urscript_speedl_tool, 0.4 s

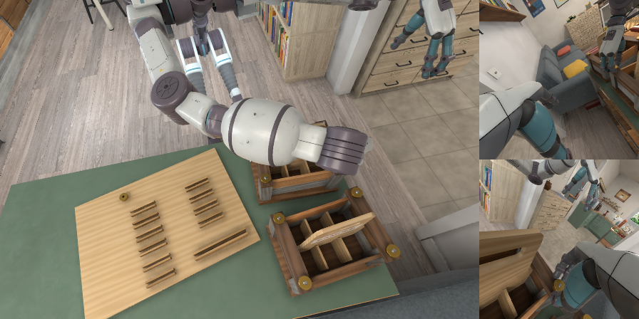R 257 612 330, 4 100 2, 80 -4 60, 25, tips 22 34 153, 34 80 154, 9 80 154. L 478 477 605, 1 100 0, -34 0 94, 119, tips 21 14 152, 30 -130 154, 6 -130 154. Camera 1523, -6 86 50, 100 7 0

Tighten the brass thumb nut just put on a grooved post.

speedl(in_tool([-0.003, -0.006, 0.001, 0.06, 0.00, 0.18]), a=5) # right
rq_move(244) # right
set_thumb([0.008, 0.052, -0.021]) # right
set_index([-0.005, -0.013, -0.009]) # right
set_middle([-0.001, -0.015, -0.011]) # right
speedl(in_tool([0.001, -0.001, 0.000, 0.00, 0.00, 0.00]), a=5) # left
rq_move(0) # left
set_thumb([0.000, 0.000, 0.000]) # left
set_index([0.000, 0.000, 0.000]) # left
set_middle([0.000, 0.000, 0.000]) # left
